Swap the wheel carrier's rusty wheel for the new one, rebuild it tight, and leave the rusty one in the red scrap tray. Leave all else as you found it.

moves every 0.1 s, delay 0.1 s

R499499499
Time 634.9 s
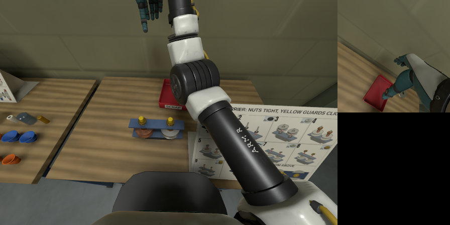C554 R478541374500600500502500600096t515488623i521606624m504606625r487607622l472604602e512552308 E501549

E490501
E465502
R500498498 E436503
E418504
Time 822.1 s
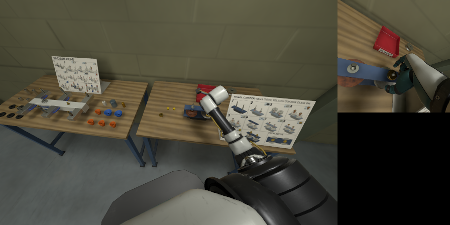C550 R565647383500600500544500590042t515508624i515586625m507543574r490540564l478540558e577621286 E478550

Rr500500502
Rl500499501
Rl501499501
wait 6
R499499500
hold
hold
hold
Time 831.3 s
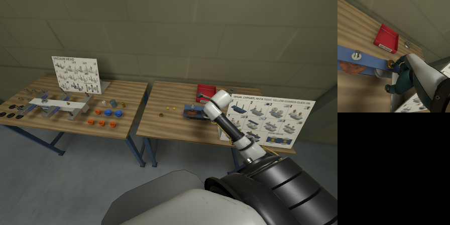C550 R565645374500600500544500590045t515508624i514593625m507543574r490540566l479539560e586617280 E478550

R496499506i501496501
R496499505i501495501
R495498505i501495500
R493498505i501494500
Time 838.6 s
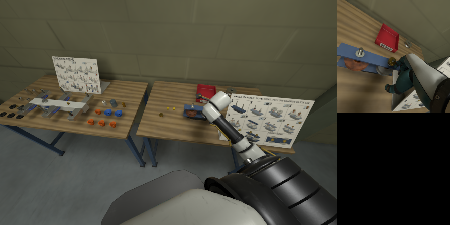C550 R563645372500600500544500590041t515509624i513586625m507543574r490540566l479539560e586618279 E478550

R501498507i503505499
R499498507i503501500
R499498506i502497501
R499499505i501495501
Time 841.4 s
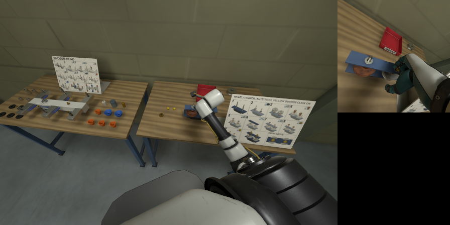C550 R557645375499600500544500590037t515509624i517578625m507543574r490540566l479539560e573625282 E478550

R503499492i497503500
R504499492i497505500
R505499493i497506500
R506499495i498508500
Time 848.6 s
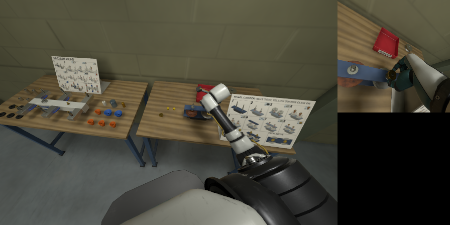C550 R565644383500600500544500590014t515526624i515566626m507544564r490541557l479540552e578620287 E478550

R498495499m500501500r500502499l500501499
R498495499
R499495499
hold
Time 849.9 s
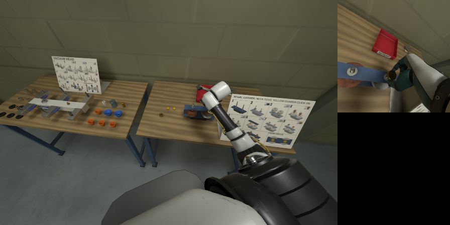C550 R565641383500600500544500590015t515525624i515565626m507545563r490543556l478542550e579619288 E478550

R499494500
R499494500
R499494499
R499491499
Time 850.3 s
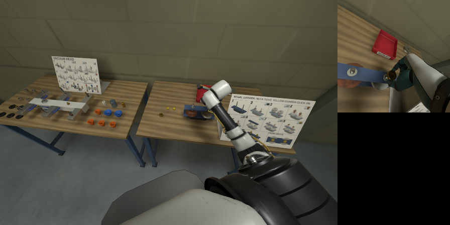C550 R565639384500600500544500590015t515525624i515565626m507545563r490543556l478542550e580618289 E478550

R498488499
R491488500500498500500
R483490500500497500500
R479492501500497500500
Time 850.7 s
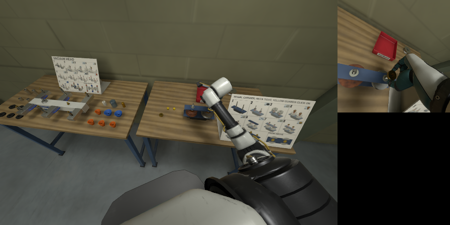C550 R564636384500600500543500590015t515525624i515565626m507545563r490543556l478542550e579617290 E478550

R477492502500496500500
R471494503500495500500
R465497503500493500500
R462499502500493500500
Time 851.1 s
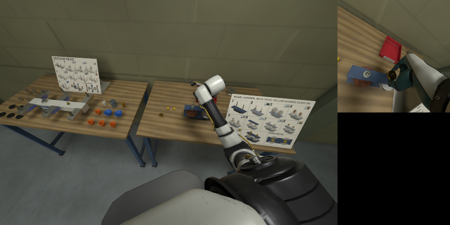C550 R552633385499600500537500593015t515525624i515565626m507545563r490543556l478542550e568622294 E478550

R461498501500493499500t502509498
R460497501500493500500
R460497502500493500500
R461502502500493500500
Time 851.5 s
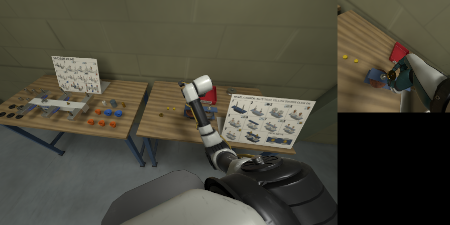C550 R539633385500600500528500596015t516525624i515565626m507545563r490543556l478542550e550627296 E478550

R461507501500493500500
R462510500500493500500
R462510500501494500500
R462510500501494500500
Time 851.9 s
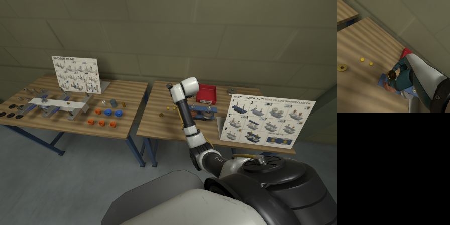C550 R521637386500600499517501599015t516525624i515565626m507545563r490543556l478542550e533628295 E478550

R463511501500494500500t500508498
R470516501500496500500
R476522500
R479525498
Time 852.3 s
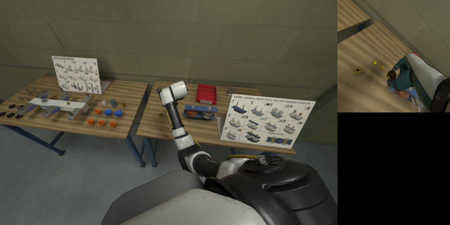C550 R507643387500600499510501599015t516525624i515565626m507545563r490543556l478542550e521628293 E478550

R479524498
R479523499
R480523499
R485523499
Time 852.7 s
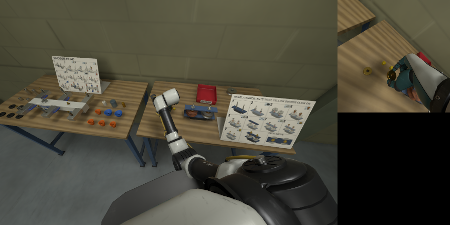C550 R499654387500600499511501599015t516525624i515565626m507545563r490543556l478542550e515628289 E478550

R491522499
R496522499
R497521499
R499517499
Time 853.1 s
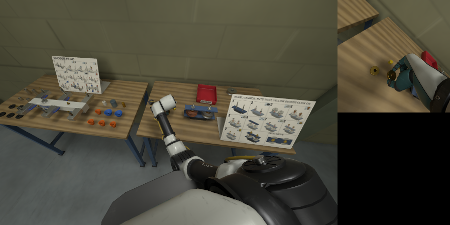C550 R495665387500600499511501599015t516525624i515565626m507545563r490543556l478542550e513628287 E478550

R500512499
R500510498
R500509498
hold
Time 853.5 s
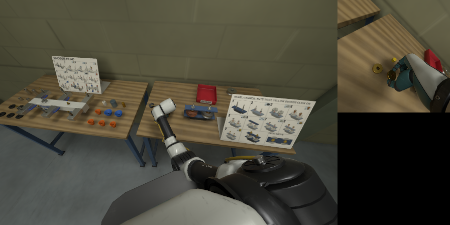C550 R495670387500600499511501599015t516525624i515565626m507545563r490543556l478542550e514629286 E478550

R500500499
hold
Rt499509498
hold
R499498499
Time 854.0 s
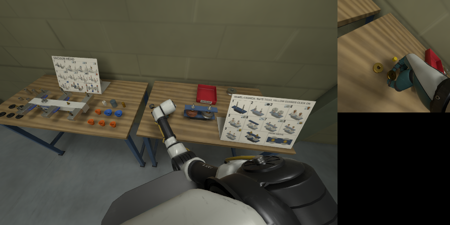C550 R495672387500600500511500599015t515525624i515565626m507545563r490543556l478542550e514629286 E478550

R499499499
R499500499
R500500499
R500500499
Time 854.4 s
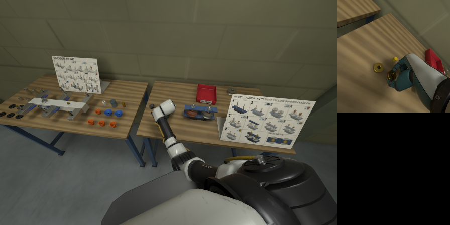C550 R495672387500600500511500599015t514525624i515565626m507545563r490543556l478542550e514629286 E478550

hold
R499500498
R499500498
R499501499
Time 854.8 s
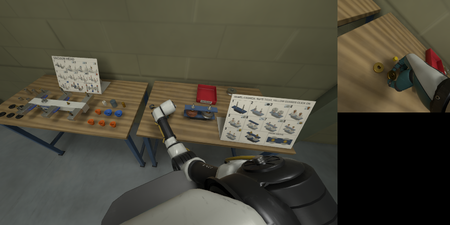C550 R495673387500600500511500599015t514525624i515565626m507545563r490543556l478542550e514629286 E478550

R499500499
R500500499
R500500499
R500500499
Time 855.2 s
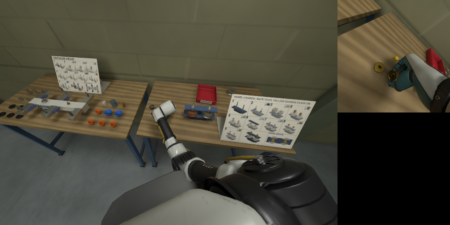C550 R495674387500600500511500599015t514525624i515565626m507545563r490543556l478542550e514629286 E478550

R499501499t502508498
R500498499
hold
hold
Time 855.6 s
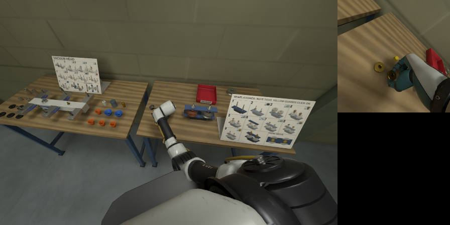C550 R495674387500600500511500599015t515525624i515565626m507545563r490543556l478542550e514629286 E478550

R499498499
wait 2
Rt500505499i500496499
Rt500499500i500499500
Rt500498500i500502500
Rt500496500i500504500
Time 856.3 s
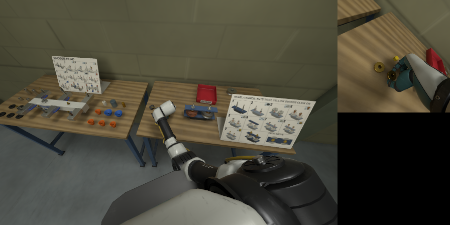C550 R495674387500600500511500599016t516524624i515565626m507545563r490543556l478542550e514629286 E478550

Rt500490500i500513500m500500502r500499502l500499501
Rt500491500m500498507r500496504l501498505
Rt500497500i500507500m500498507r500499505l500499504
Rm499499507r500499503l501498504
